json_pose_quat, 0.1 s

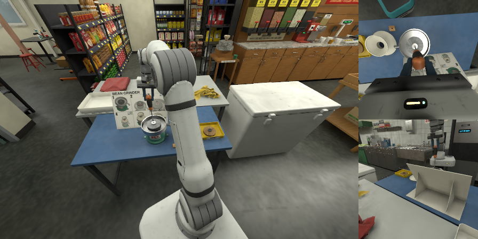R 626 -29 1149, -3 12 -99, 36 93 10, 32. Camera -3 110 1558, 64 -35 -68, -48 -88 0
{"arm": {"position": [0.626, -0.029, 1.149], "rotation": [0.026, -0.180, -0.982, -0.055], "gripper": 0.032}}

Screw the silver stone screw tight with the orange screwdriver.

{"arm": {"position": [0.626, -0.026, 1.148], "rotation": [0.038, 0.042, -0.997, -0.048], "gripper": 0.023}}
